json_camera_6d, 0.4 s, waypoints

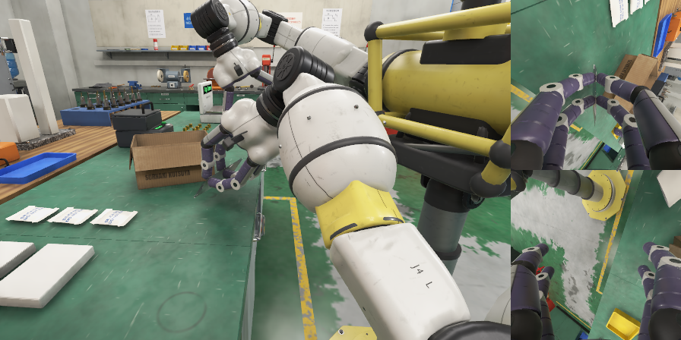R 23 -173 918, 46 80 38, -88 48 5, 202, tips 29 -117 235, 29 117 235, -29 116 235, -29 -116 235. L -97 6 716, -55 53 65, -63 -77 9, 0, tips 29 12 235, 29 -12 236, -29 -12 235, -29 12 236. Camera 376, 1 -93 -36
{"right": {"position": [0.023, -0.173, 0.918], "rotation": [0.140, 0.361, -0.922, -0.875, 0.480, 0.055], "gripper": 0.202, "thumb": [0.029, -0.117, 0.235], "index": [0.029, 0.117, 0.235], "middle": [-0.029, 0.116, 0.235], "ring": [-0.029, -0.116, 0.235]}, "left": {"position": [-0.097, 0.006, 0.716], "rotation": [-0.543, 0.361, -0.759, -0.634, -0.769, 0.088], "gripper": 0.000, "thumb": [0.029, 0.012, 0.235], "index": [0.029, -0.012, 0.236], "middle": [-0.029, -0.012, 0.235], "ring": [-0.029, 0.012, 0.236]}}

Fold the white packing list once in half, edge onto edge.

{"right": {"position": [0.023, -0.173, 0.918], "rotation": [0.139, 0.360, -0.923, -0.876, 0.480, 0.055], "gripper": 0.202, "thumb": [0.029, -0.117, 0.235], "index": [0.029, 0.117, 0.234], "middle": [-0.029, 0.117, 0.235], "ring": [-0.029, -0.116, 0.235]}, "left": {"position": [-0.098, 0.032, 0.725], "rotation": [-0.591, 0.290, -0.753, -0.610, -0.771, 0.183], "gripper": 0.000, "thumb": [0.029, 0.000, 0.230], "index": [0.029, 0.005, 0.229], "middle": [-0.029, 0.002, 0.229], "ring": [-0.029, -0.003, 0.229]}}
